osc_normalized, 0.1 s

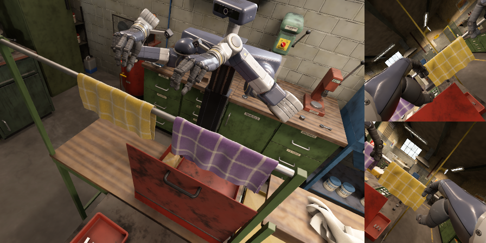R 578 -209 560, 65 13 -75, 74 15 66, 46, tips 15 16 124, 24 78 125, 7 78 125, -10 40 66, -21 39 59. L 584 -4 560, 63 -15 -76, -74 19 -65, 47, tips 15 -16 124, 24 -77 125, 7 -78 125, -10 -40 66, -21 -39 60. Base. Camera 1052 180 873, -71 -24 -66, -44 89 15

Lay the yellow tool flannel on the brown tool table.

[0.086, 0.001, 0.089, -0.004, -0.024, -0.012, 0.02, 0.000, 0.000, 0.000, 0.000, 0.000, 0.000, 0.000, 0.000, 0.000, 0.000, 0.000, 0.000, 0.000, 0.000, 0.000, 0.081, -0.021, 0.088, -0.016, -0.030, 0.025, 0.01, 0.000, 0.000, 0.000, 0.000, 0.000, 0.000, 0.000, 0.000, 0.000, 0.000, 0.000, 0.000, 0.000, 0.000, 0.000, 0.000, 0.000, 0.000]
